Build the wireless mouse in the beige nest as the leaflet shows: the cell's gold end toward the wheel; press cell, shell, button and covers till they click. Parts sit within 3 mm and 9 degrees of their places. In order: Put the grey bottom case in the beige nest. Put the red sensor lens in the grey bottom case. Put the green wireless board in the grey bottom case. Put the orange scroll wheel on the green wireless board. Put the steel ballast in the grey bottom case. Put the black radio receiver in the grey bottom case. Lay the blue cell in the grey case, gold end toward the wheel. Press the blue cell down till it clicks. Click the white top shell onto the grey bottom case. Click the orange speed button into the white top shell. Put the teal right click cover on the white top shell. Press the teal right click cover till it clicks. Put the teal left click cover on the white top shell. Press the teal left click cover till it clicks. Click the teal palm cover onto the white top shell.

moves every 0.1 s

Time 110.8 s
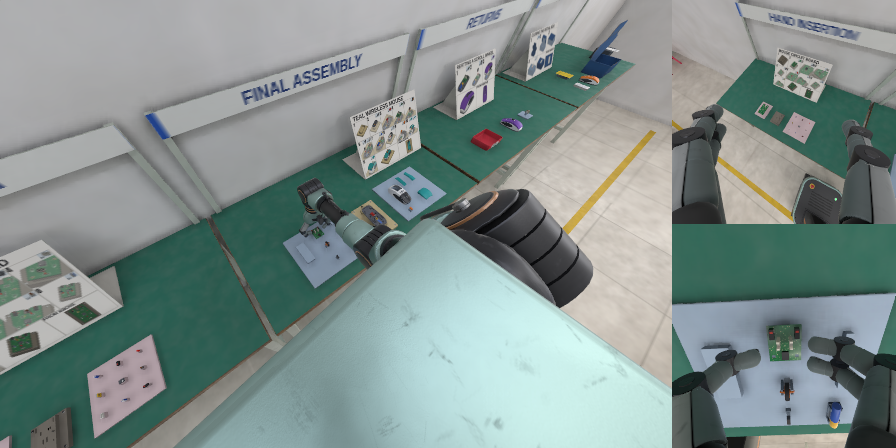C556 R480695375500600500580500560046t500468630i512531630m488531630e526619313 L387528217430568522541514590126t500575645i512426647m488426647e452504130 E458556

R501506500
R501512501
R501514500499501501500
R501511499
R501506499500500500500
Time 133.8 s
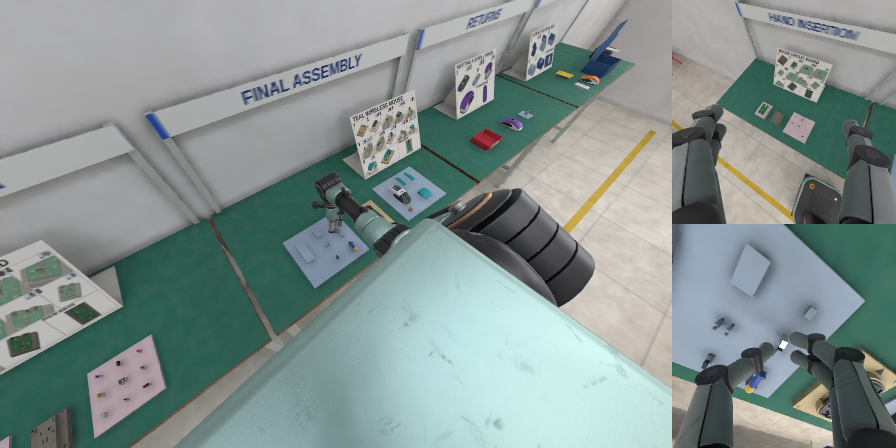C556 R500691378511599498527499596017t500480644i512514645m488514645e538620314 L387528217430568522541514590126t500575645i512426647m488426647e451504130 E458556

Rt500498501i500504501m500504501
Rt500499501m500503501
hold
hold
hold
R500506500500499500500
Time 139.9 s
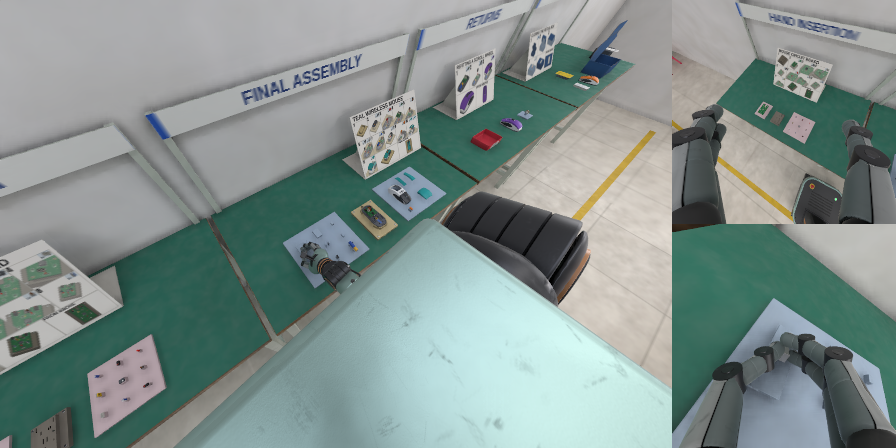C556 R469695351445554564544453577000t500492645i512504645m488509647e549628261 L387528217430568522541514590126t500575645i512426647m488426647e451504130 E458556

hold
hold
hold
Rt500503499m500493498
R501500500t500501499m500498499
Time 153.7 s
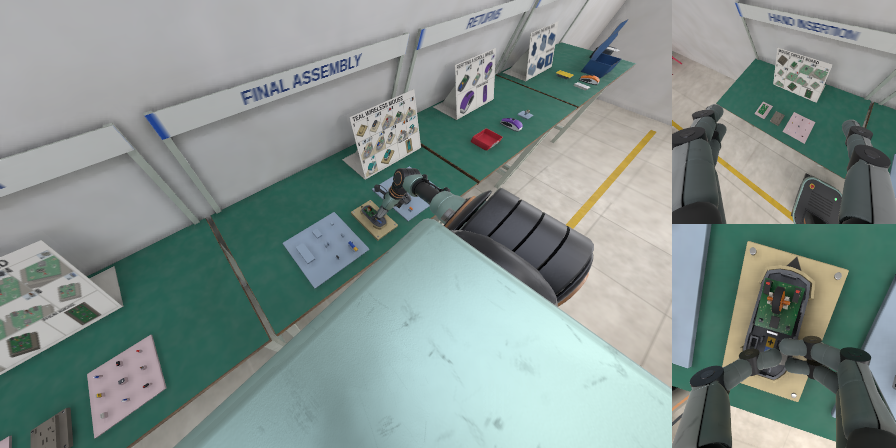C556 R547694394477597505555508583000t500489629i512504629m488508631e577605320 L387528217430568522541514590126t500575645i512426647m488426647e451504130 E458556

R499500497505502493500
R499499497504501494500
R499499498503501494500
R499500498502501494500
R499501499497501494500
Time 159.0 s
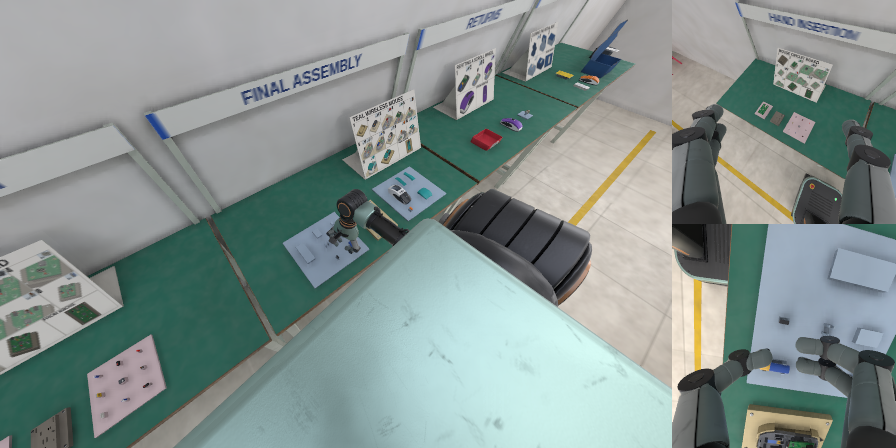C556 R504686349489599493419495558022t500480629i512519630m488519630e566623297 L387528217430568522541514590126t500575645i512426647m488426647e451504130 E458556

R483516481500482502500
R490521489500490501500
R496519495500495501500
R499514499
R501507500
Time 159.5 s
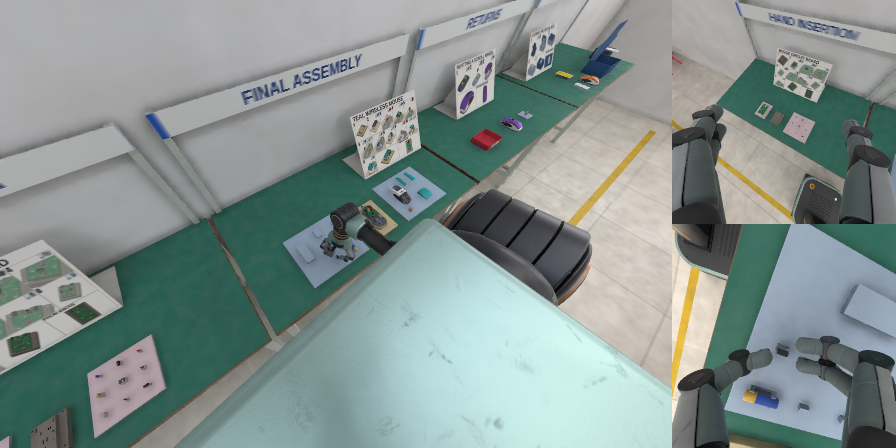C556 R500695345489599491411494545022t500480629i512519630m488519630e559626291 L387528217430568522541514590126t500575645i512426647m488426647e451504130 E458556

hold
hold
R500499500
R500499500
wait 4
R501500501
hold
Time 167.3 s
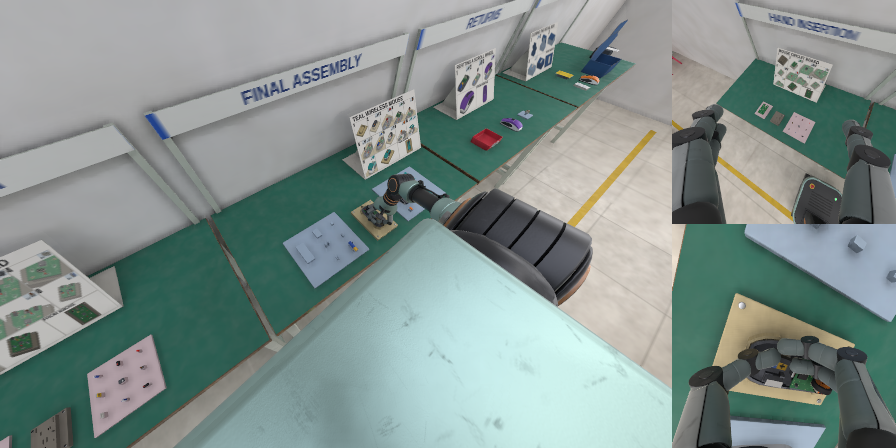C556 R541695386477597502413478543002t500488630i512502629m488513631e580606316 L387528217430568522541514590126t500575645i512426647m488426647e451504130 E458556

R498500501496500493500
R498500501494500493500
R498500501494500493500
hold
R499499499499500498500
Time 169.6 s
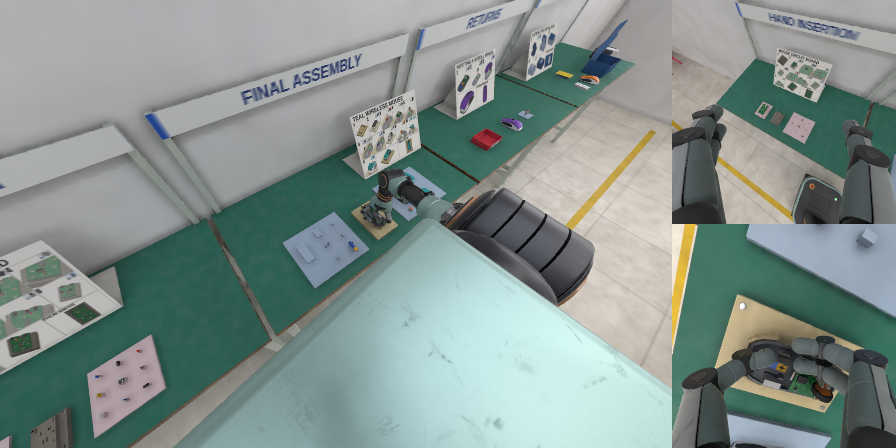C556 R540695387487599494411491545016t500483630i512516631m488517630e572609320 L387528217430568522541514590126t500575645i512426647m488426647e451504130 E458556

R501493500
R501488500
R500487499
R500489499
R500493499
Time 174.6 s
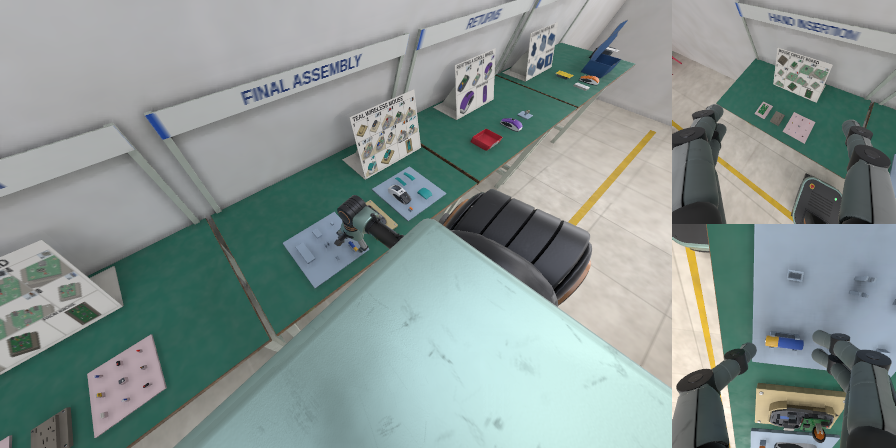C556 R516693358506600506425501566062t500460645i512539647m488539647e564624295 L387528217430568522541514590126t500575645i512426647m488426647e451504130 E458556

R500514499500501500500
R501511500
R501507500
hold
hold
R500499499t500504500i500496500m500496500
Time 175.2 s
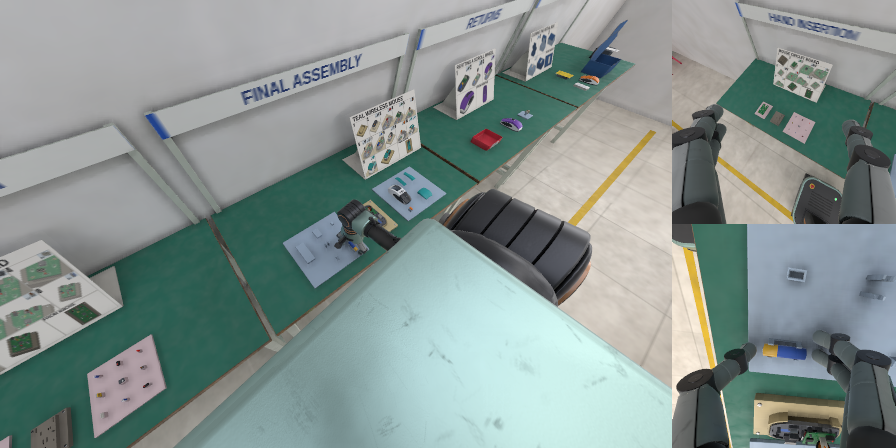C556 R516698358507600506426501567062t500460645i512539647m488539647e562625295 L387528217430568522541514590126t500575645i512426647m488426647e451504130 E458556

Rt500510500i500489500m500489500
Rt500504500i500497500m500497500
Rt500502500i500498500m500498500
Rt500501500i500499499m500499499
Rt500505499i500495499m500495499
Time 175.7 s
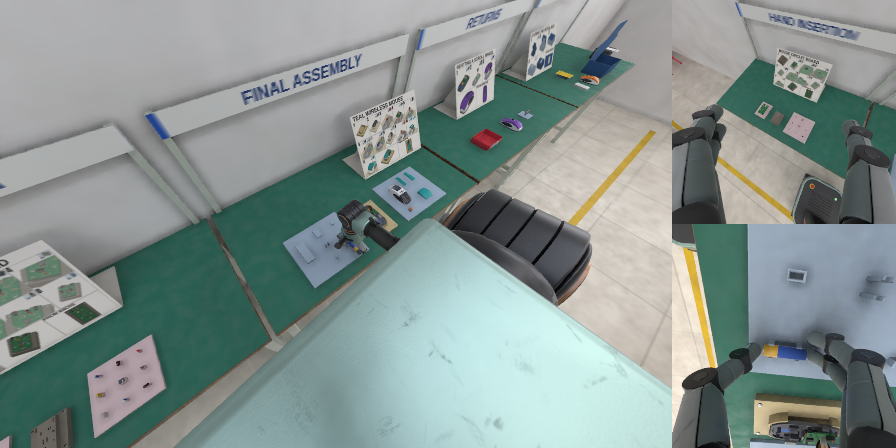C556 R516698358507600506426501567050t500466645i512534647m488534647e562625295 L387528217430568522541514590126t500575645i512426647m488426647e451504130 E458556

Rt500503500i500496500m500496500
Ri500499500m500499500
Rt500504500i500498500m500496500
Rt500508499i500496499m500494499
Rt500508498i500495499m500493499
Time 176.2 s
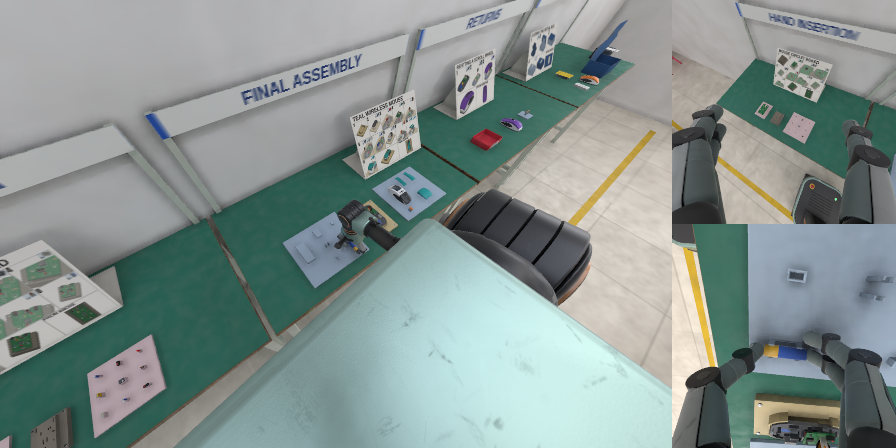C556 R516698358507600506426501567043t500470645i512528646m488532647e562625295 L387528217430568522541514590126t500575645i512426647m488426647e451504130 E458556

Rt500509498i500494499m500491498
Rm500490498
Rm500489498
Ri500498500
R500498500
R500491500
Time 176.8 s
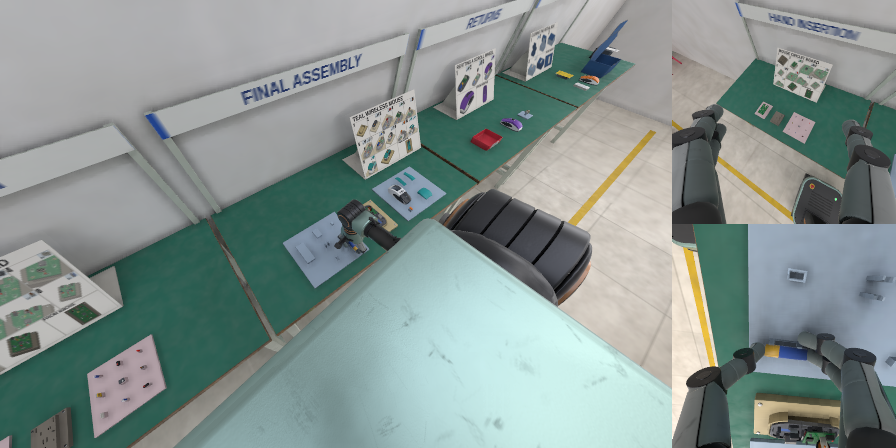C556 R516697358507600506426501567040t500471645i512523645m488532647e563625295 L387528217430568522541514590126t500575645i512426647m488426647e451504130 E458556

R501482500500501500500
R503475502500507500500
R506471505499515500500
R509476509498525500500t500507499i500501500m500490498
R511484513498532500500t500506499
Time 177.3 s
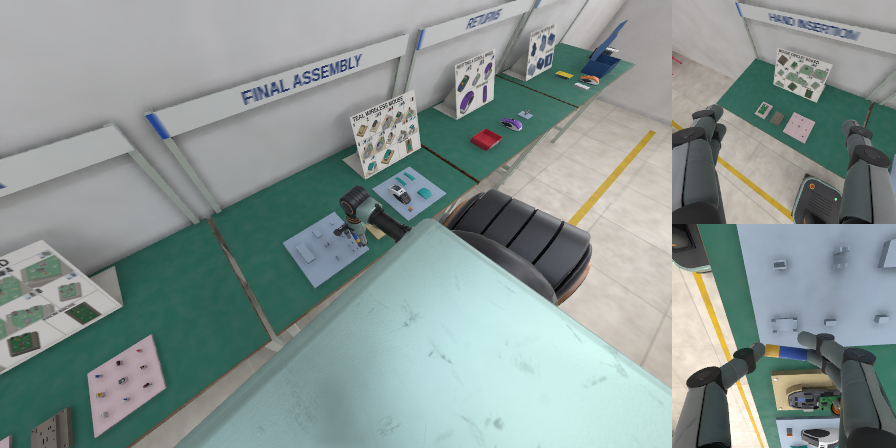C556 R519685360508600502447502585040t500471645i512523645m488532647e568621300 L387528217430568522541514590126t500575645i512426647m488426647e451504130 E458556

R513491515498536500500
R514494515498538500500m500491499
R513497513499537500500
R513498514499538501500
R513500513499537501500m500490498
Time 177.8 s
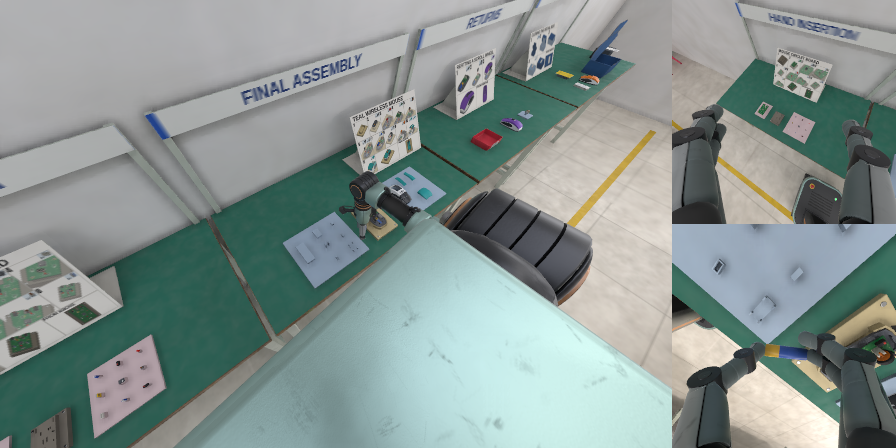C556 R526683368506600494513505599040t500471645i512524645m488532647e572616309 L387528217430568522541514590126t500575645i512426647m488426647e451504130 E458556

R514499513499537500500
R513499513499537501500
R513499513499537501500t500505499i500501500m500492498
R513499513499537501500
R514499514499538501500m500491498
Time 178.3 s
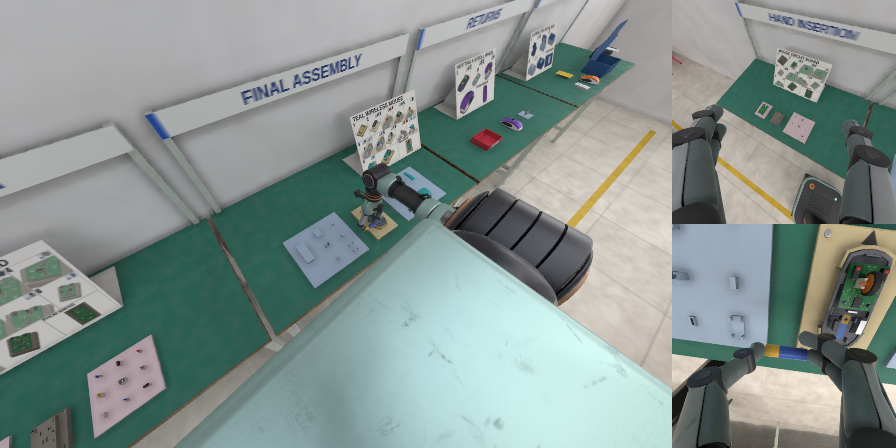C556 R532683375499600490574508567041t500470645i512524645m488532647e576610315 L387528217430568522541514590126t500575645i512426647m488426647e451504130 E458556

R514499513500537502500t500506499m500490498
R514499512501537502500t500507498i500499500
R514499512500538502500t500508498i500498500m500489498
R513499513500537502500
R513499513501537501500
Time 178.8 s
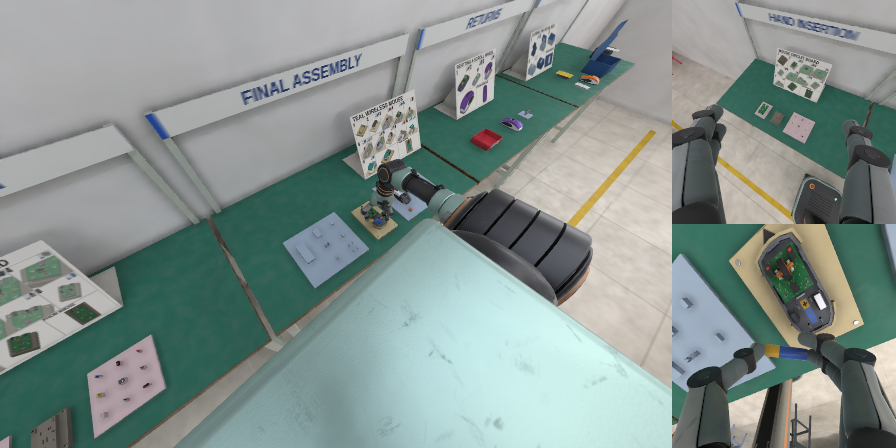C556 R539683382490599494599511511040t500471645i512523645m488532647e581604318 L387528217430568522541514590126t500575645i512426647m488426647e451504130 E458556

R513500512501537501500t500507499m500490499
R513501512500537502500t500506499i500501500
R513502512500536502500m500491499
R513505511501535501500t500504499i500502500m500491498
R510509509501530501500m500492498
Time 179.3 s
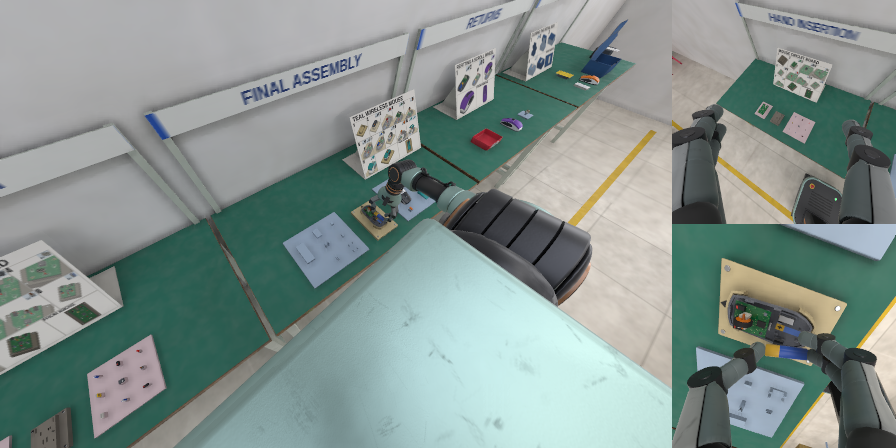C556 R545685389486599503584513448040t500471645i512523645m488532647e585601319 L387528217430568522541514590126t500575645i512426647m488426647e451504130 E458556

R506511505500519501500t500503499i500502500
R502510502t500504499m500491498
R500506500t500507499i500499500m500490498
R500502499501500500500t500509498i500497500m500490498
R500499499
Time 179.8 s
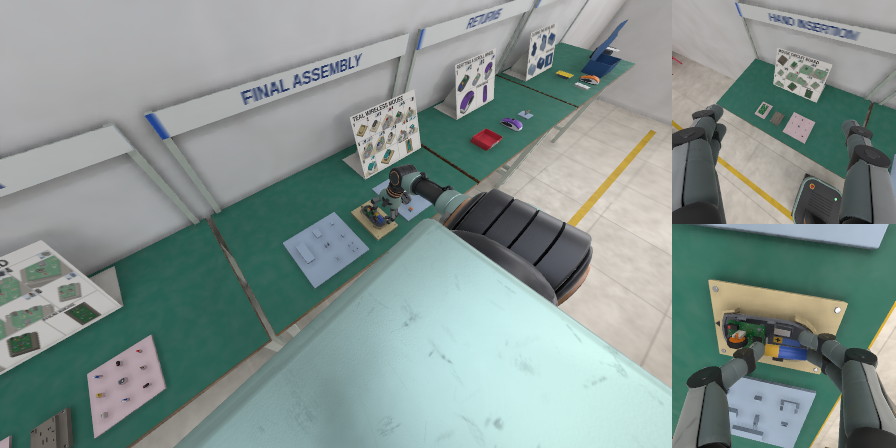C556 R547689391486599505574514434040t500470645i512523645m488532647e583603318 L387528217430568522541514590126t500575645i512426647m488426647e451504130 E458556

Rm500489498
Rt500507499m500490499
Rt500506499i500501500m500491499
Rt500505499i500502500m500492498
Rt500504499i500503500m500492498
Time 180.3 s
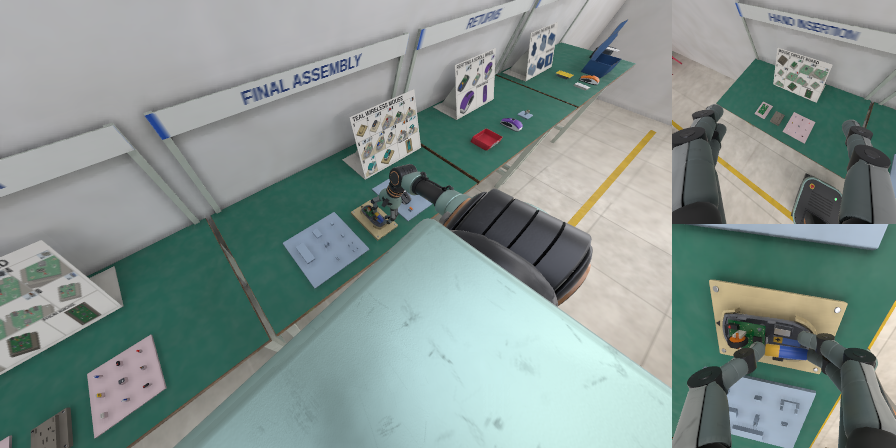C556 R547689391486599505574514434040t500471645i512523646m488532647e583603318 L387528217430568522541514590126t500575645i512426647m488426647e451504130 E458556

Rt500503500i500503501m500493499
Rt500503499
Rt500506499i500499500m500490499
Rt500507498m500490498
hold
R500499498m500492499
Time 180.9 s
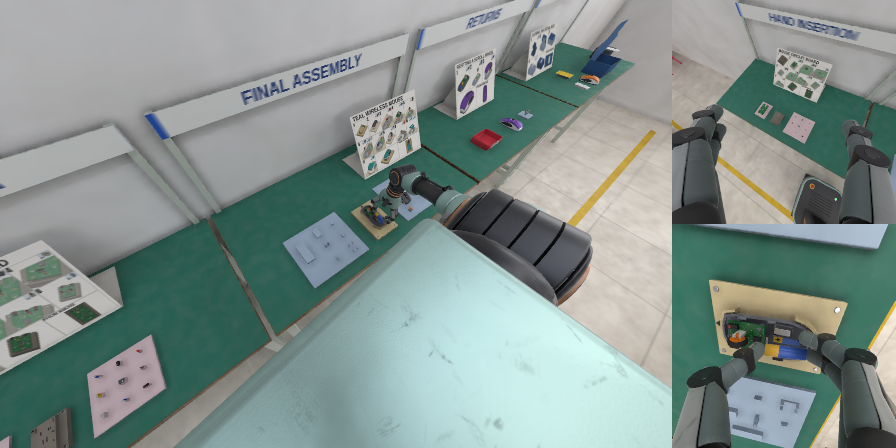C556 R547689391486599505574514434041t500470645i512524646m488532647e583603318 L387528217430568522541514590126t500575645i512426647m488426647e451504130 E458556

hold
Rt500505499m500492498
hold
Ri500501500
R500501500m500491498
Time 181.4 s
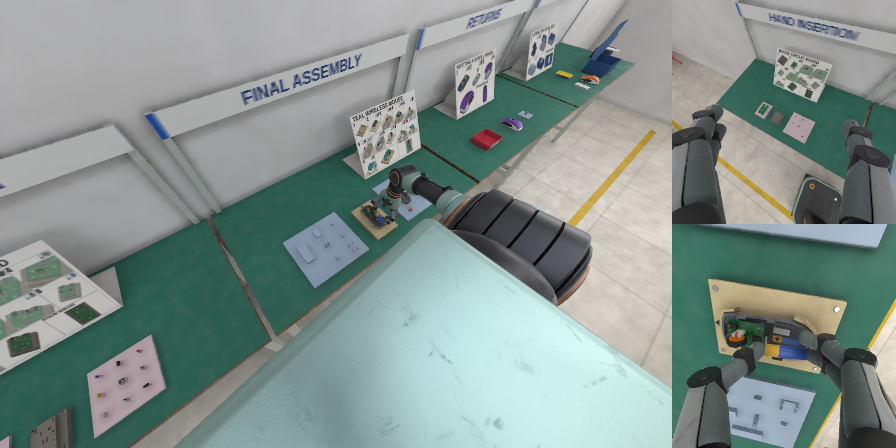C556 R547689390486599505574514434041t500470645i512524646m488532647e583603318 L387528217430568522541514590126t500575645i512426647m488426647e451504130 E458556

R500504501499500500500
R499506501t500507499i500499500m500490498
R499505500
R500503499i500498500m500489498
Ri500499500m500491499
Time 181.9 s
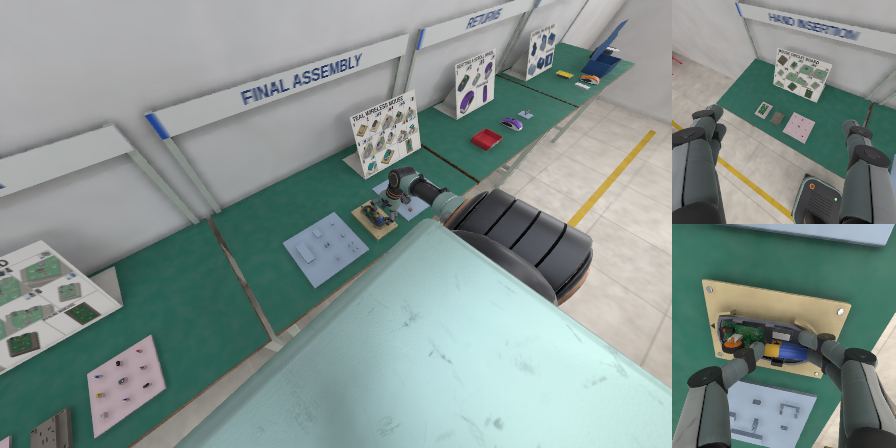C556 R547692391486599504574514434040t500470646i512524646m488532647e580605318 L387528217430568522541514590126t500575645i512426647m488426647e451504130 E458556

Rt500506499
Rt500504499i500502500m500492499
Rt500503499m500493498
Rt500502500i500503501m500494499
hold
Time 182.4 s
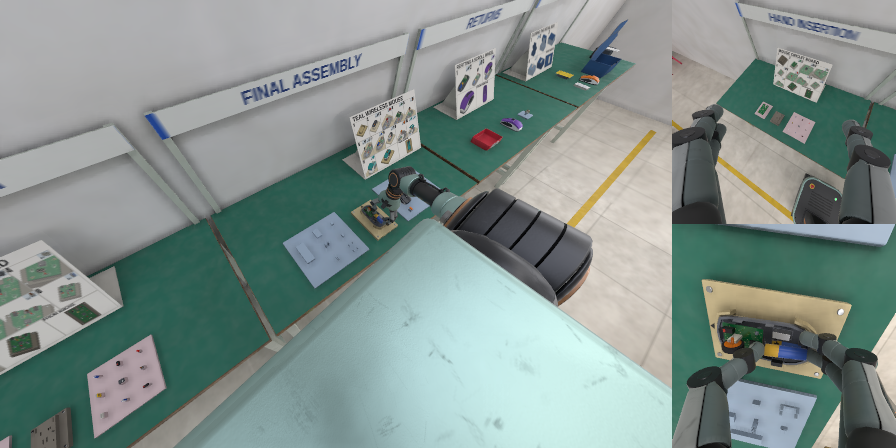C556 R547692391486599505574514434042t500470646i512525646m488532647e580605319 L387528217430568522541514590126t500575645i512426647m488426647e451504130 E458556

Rt500502500i500501500m500497500
Rt500501499i500499499m500501500
Rt500499499i500500499m500502500
Rt500498500i500502500m500503500
Rt500496500i500504500m500504500
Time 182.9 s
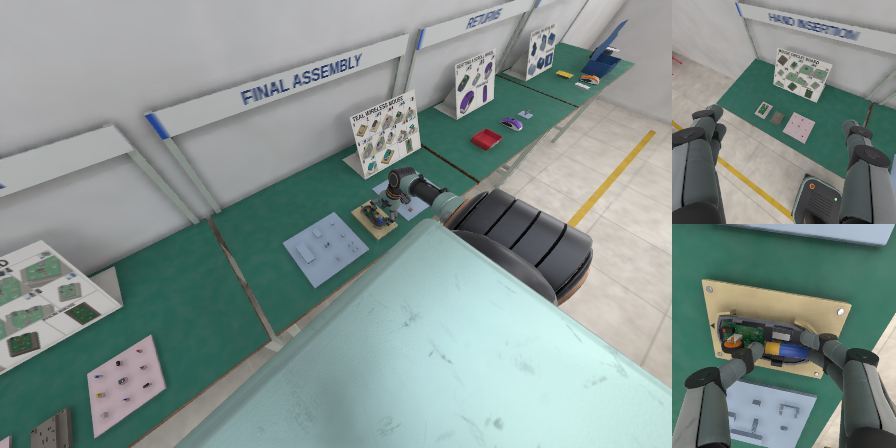C556 R547692391486599505574514434045t500468646i512526646m488534647e580605319 L387528217430568522541514590126t500575645i512426647m488426647e451504130 E458556

Rt500495500i500509501m500505500
Rm500501500
hold
Ri500503500
Ri500502500
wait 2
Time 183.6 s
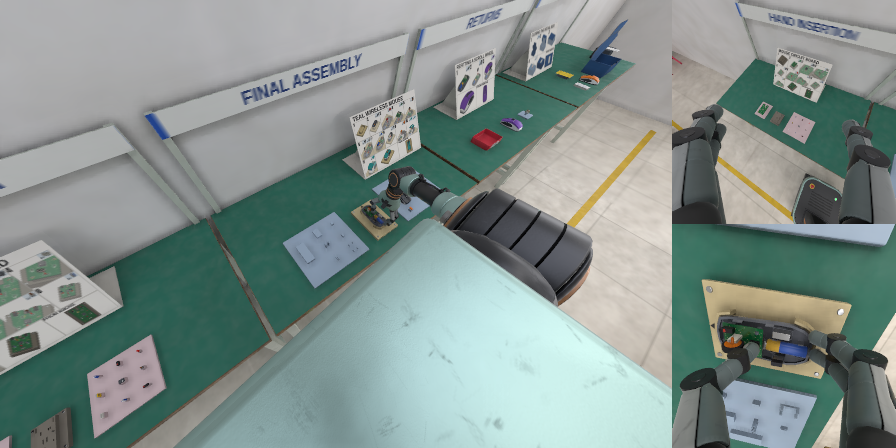C556 R547692391486599505574514434055t500464645i512535646m488536647e580605319 L387528217430568522541514590126t500575645i512426647m488426647e451504130 E458556

R500493498t500508500i500491500m500491499
R501488496t500512500i500488500m500487499
R502491494499501500500t500512500i500488500m500488500
R502497492t500512500i500488500m500488500
R501502493t500512500i500488500m500488500
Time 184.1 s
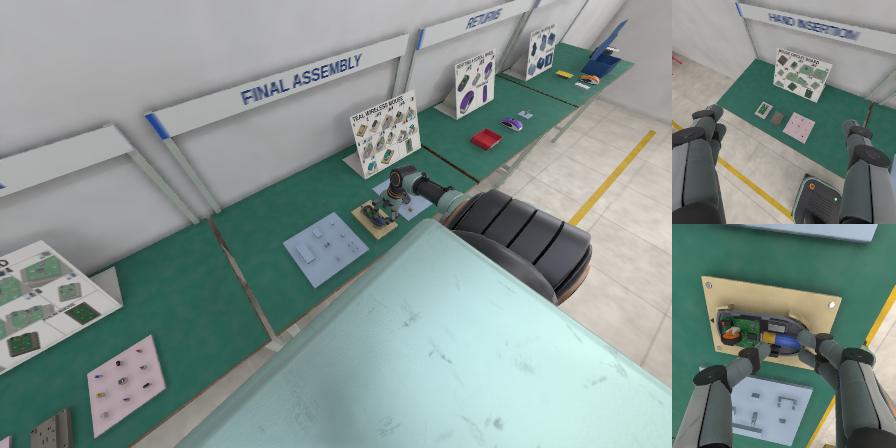C556 R547689388486599504573513433027t500478646i512521647m488522647e584602318 L387528217430568522541514590126t500575645i512426647m488426647e451504130 E458556

R501505495t500512500i500488500m500488500
R500507497t500504499i500497499m500497499
R500508498t500514494i500489496m500489496
R500505499t500503499i500498499m500499500
Rt500514495i500489497m500490497
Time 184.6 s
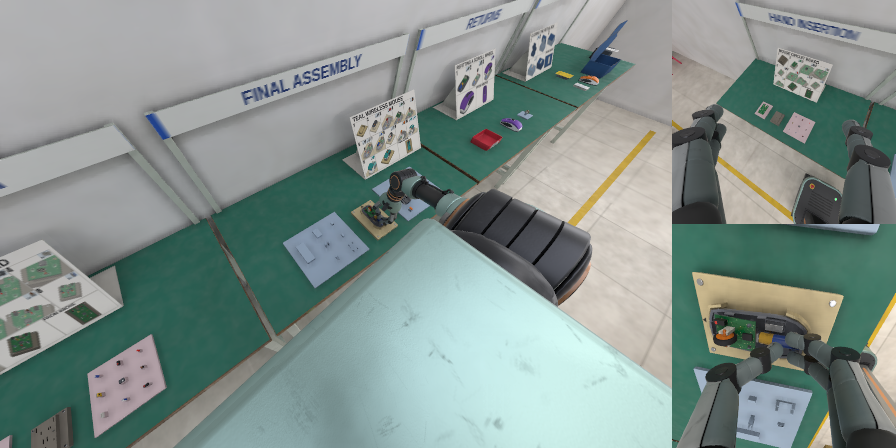C556 R547691388485599504573514433003t500491643i512510645m488511645e583604317 L387528217430568522541514590126t500575645i512426647m488426647e451504130 E458556

Rt500521489i500484493m500484493
Rt500526485i500480490m500479490
Rt500518490i500486493m500486494
Rt500489506i500507504m500507504
hold
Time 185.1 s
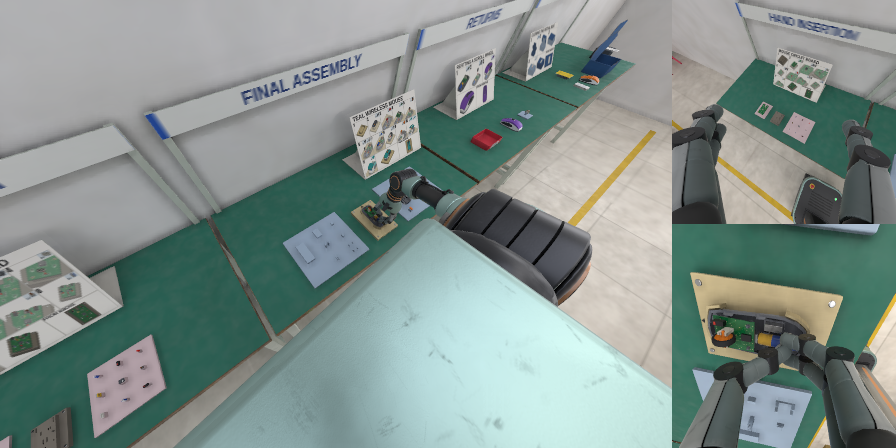C556 R548692388486599504573513433000t500498641i512505644m488506644e583604317 L387528217430568522541514590126t500575645i512426647m488426647e451504130 E458556

R501502499t500488506
R500504500t500488505
Rt500488505
Rt500486506m500503502
Rt500485506m500504502
Rt500484507
Rt500483507m500504502
Rt500482507m500505502
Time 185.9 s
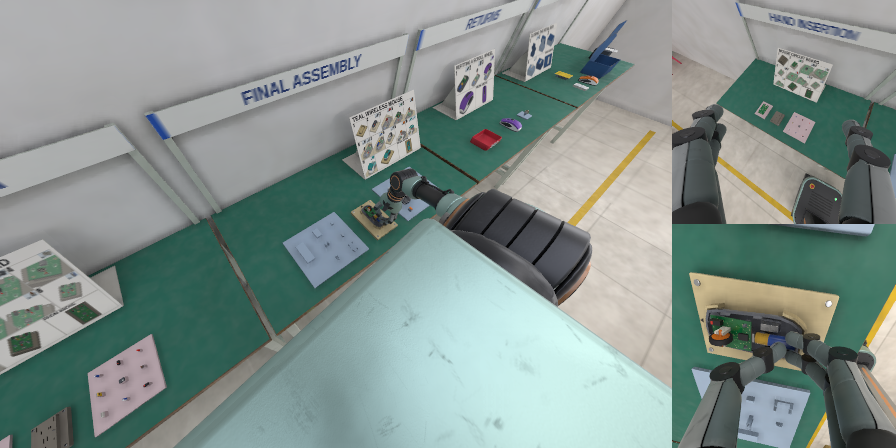C556 R548691388486599504573513433000t500493643i512510646m488509646e583604318 L387528217430568522541513590126t500575645i512426647m488426647e451504131 E458556

R499504502t500482507
R499498502t500482506
R498491501500499499500t500479505i500504500m500508501
R495482497500492499500t500475501i500513500m500514500
R492476492501485498500t500486497i500520500m500519499
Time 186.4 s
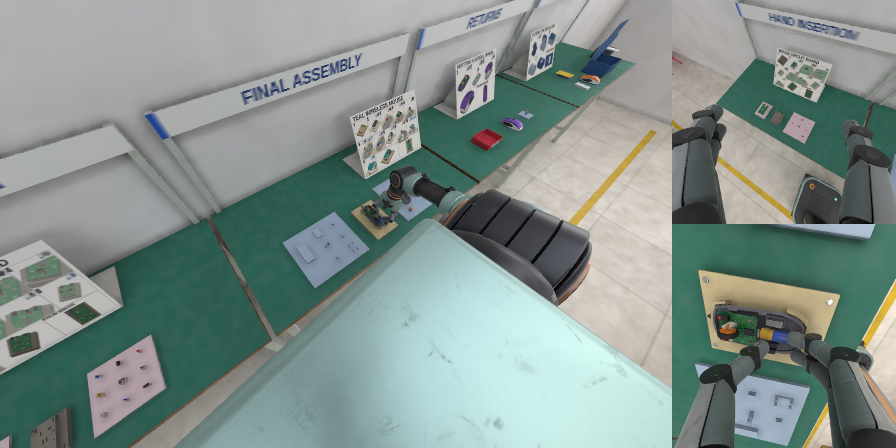C556 R547687386486599503576513437027t500471649i512513646m488517647e586601317 L387528217430568522541514590126t500575645i512426647m488426647e451504130 E458556

R489481488501480497500t500487496i500526500m500523499
R487489485501476497500t500487497i500527500m500525499
R485494485501474497500i500520500
R486497486501475497500
R486498487500475497500t500498500
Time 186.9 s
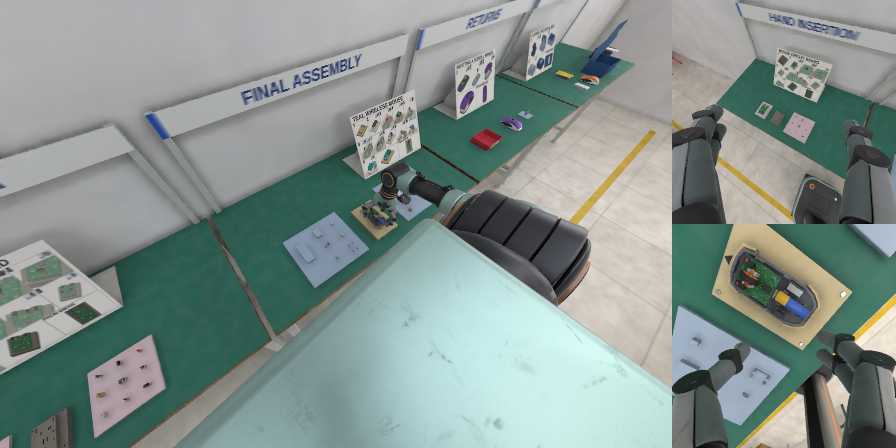C556 R540682380491600501596509475076t500452646i512545647m488546646e587601316 L387528217430568522541514590126t500575645i512426647m488426647e451504130 E458556

R486498487500474497500
R486498486501475497500
R486498486501475496500
R487499485501475496500
R487500487501477497500
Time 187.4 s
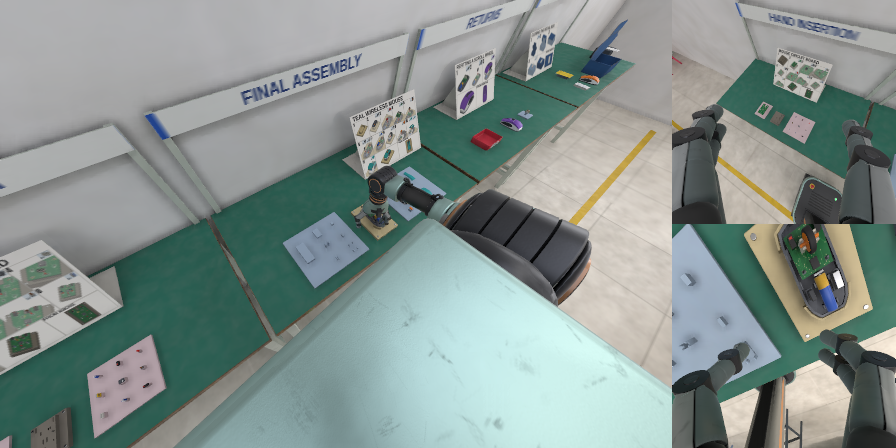C556 R533681373498600500598502521078t500452646i512547647m488547646e583607313 L387528217430568522541514590126t500575645i512426647m488426647e451504130 E458556

R491503490501483498500
R495504495500491499500
R498503497500496500500
hold
R500499499500500500500
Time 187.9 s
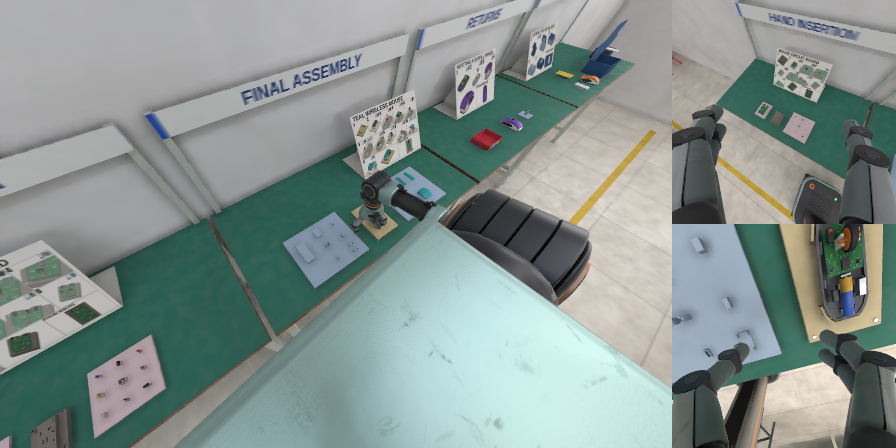C556 R530683370500600500592500538078t500452646i512547647m488547646e581610310 L387528217430568522541514590126t500575645i512426647m488426647e451504130 E458556

hold
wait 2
B499495502
B497486505
B495476509
B493467512
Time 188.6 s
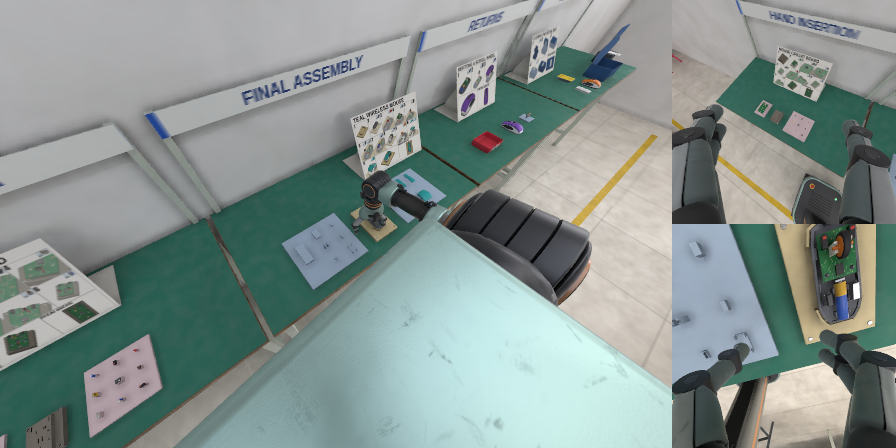C556 R531682371500600500593500538078t500452646i512547647m488547646e583610312 L387528217430568522541513590126t500575645i512426647m488426647e453504131 E458556

B491457516
B489450519
B488443521
B487439522
B487435524
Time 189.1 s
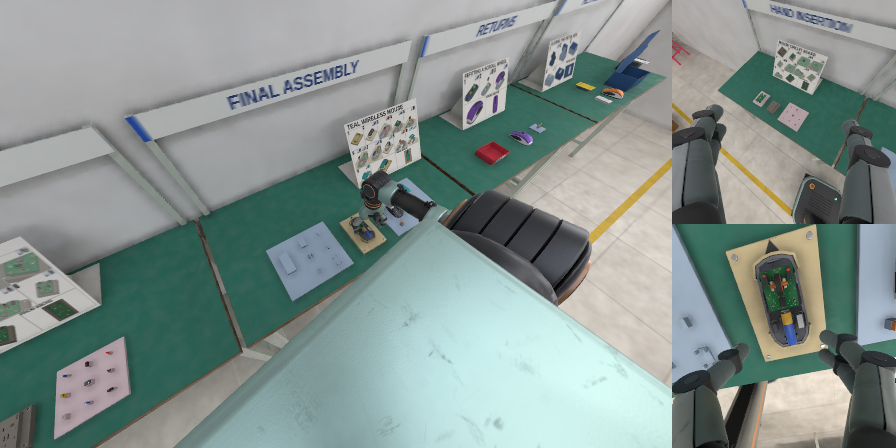C556 R530683371500600500593500538078t500452646i512547647m488547646e581610311 L387528217430568522541514590126t500575645i512426647m488426647e451504130 E458556

B486433526
B486433526
B487433525
B487436524
B488440522
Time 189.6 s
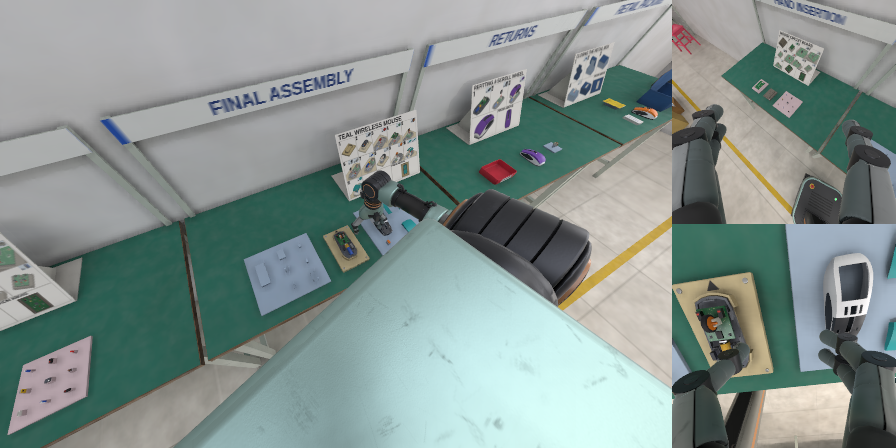C556 R530683370500600500593500538078t500452646i512547647m488547646e580610310 L387527217430567522541514590126t500575645i512426647m488426647e450504130 E458556

B489446520
B490451518
B491459516
B492467513
B495476509
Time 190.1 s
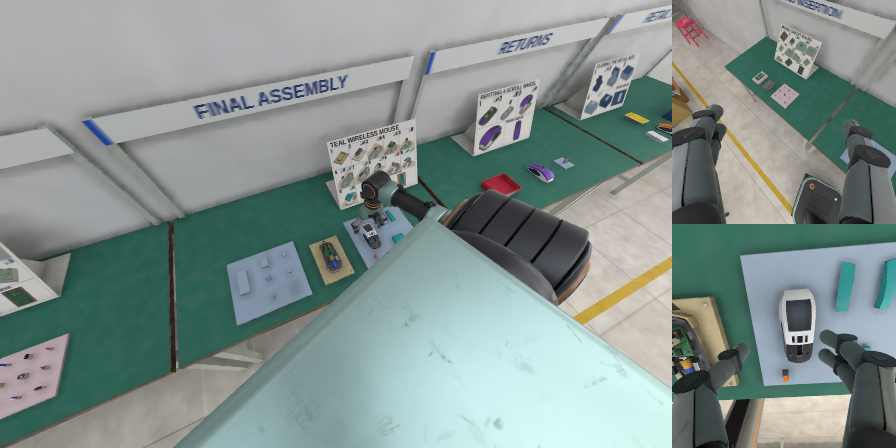C556 R530683370500600500593501538078t500452646i512547647m488547646e580610310 L387527217430567522541514590126t500575645i512426647m488426647e450504129 E458556

B497486505
hold
hold
hold
hold
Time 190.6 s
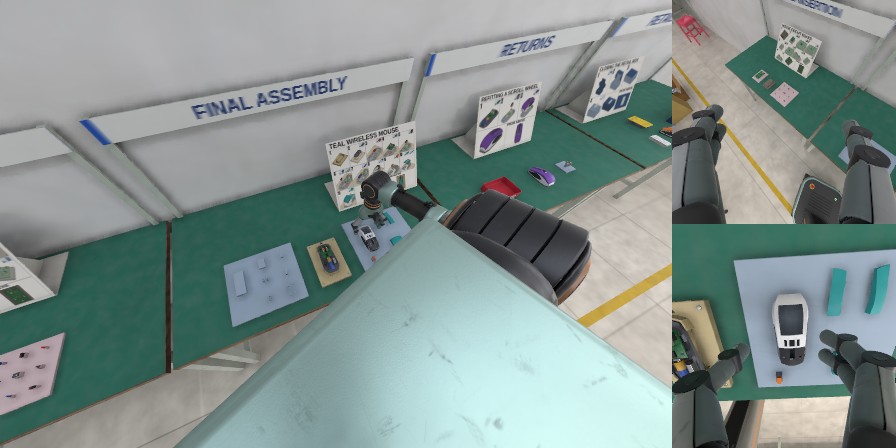C556 R530682370500600500593500538078t500452646i512547647m488547646e581610311 L387528217430568522541513590126t500575645i512426647m488426647e451504130 E458556

hold
hold
hold
hold
hold
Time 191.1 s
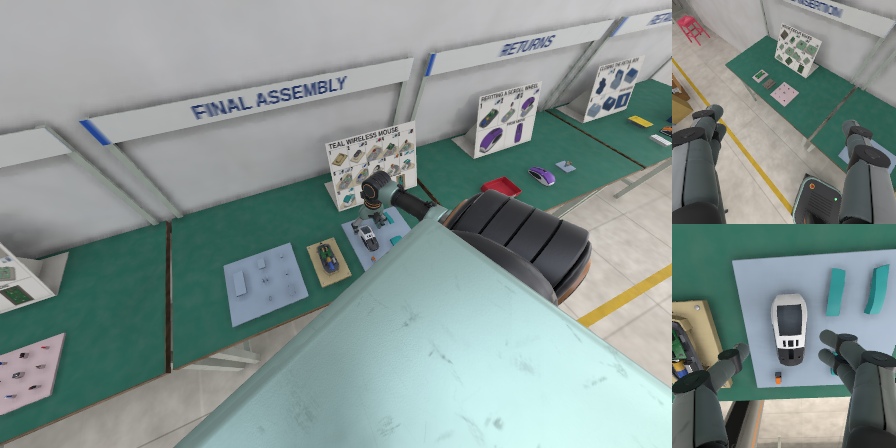C556 R530683370500600500593500538078t500452646i512547647m488547646e580610310 L387528217430568522541514590126t500575645i512426647m488426647e451504130 E458556

R501505498
R503511498
R505514499
R506515499
R505515499
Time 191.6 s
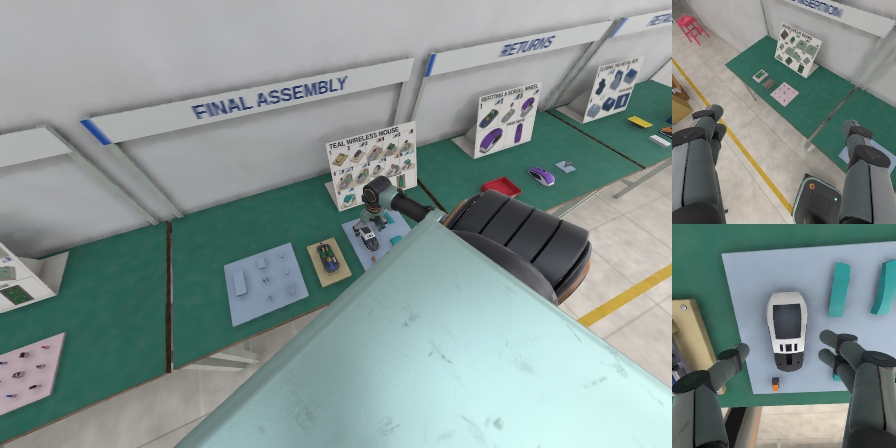C556 R532688370500600500593500538078t500452646i512547647m488547646e580611309 L387528217430568522541514590126t500575645i512426647m488426647e451504130 E458556

R504515498
R502514499500499500500
R501514499
R500512499
R500509500
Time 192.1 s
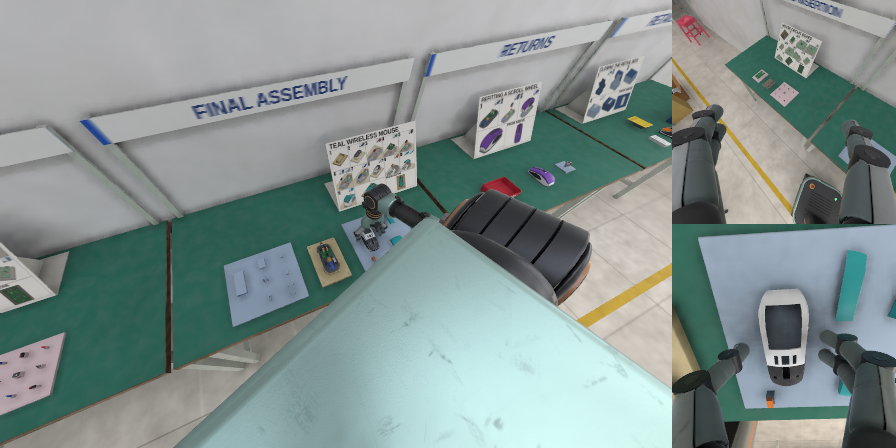C556 R533696370500600499592500539078t500452646i512547647m488547646e576614307 L387528217430568522541514590126t500575645i512426647m488426647e451504130 E458556

R500505500
hold
hold
Rt500504500i500496500m500495500
Rt500512500i500488500m500487500
hold
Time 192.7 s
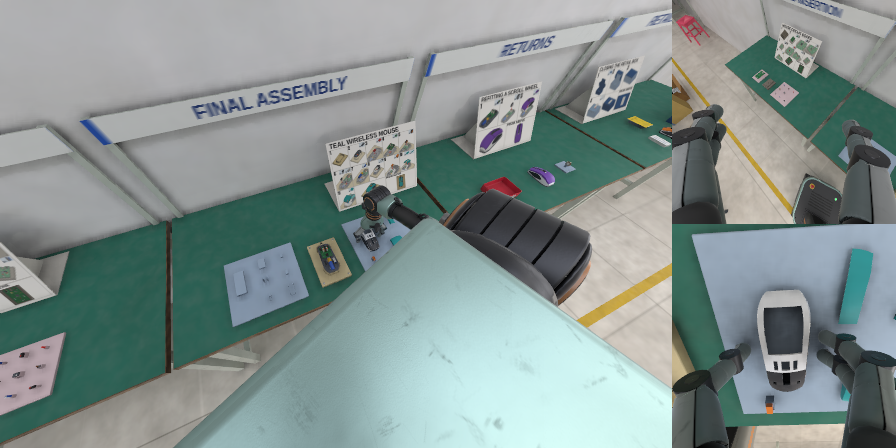C556 R533698370500600500592500539070t500456646i512543647m488543646e575615307 L387528217430568522541514590126t500575645i512426647m488426647e451504130 E458556

Rt500511500i500488500m500488500
Rt500503500i500497500m500498500
Rt500504499i500496499m500497500
Rt500504500i500497500m500497500
Rt500505500i500495500m500495500
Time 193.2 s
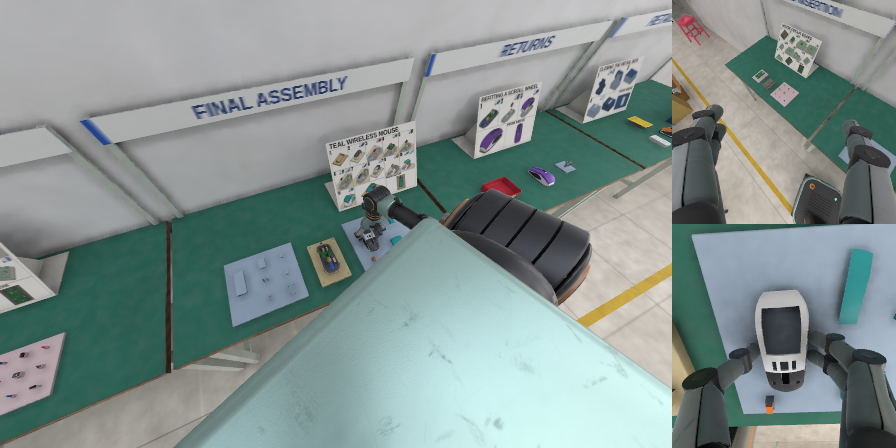C556 R533698370500600500592500539050t500466645i512533646m488533646e575615307 L387528217430568522541514590126t500575645i512426647m488426647e451504130 E458556

Rt500499500i500500501
Rt500503499i500498500m500498500
Rt500509498i500494499m500495499
Rt500515496i500490497m500492498
Ri500490498m500491498
R500498499t500514497i500489498m500490498
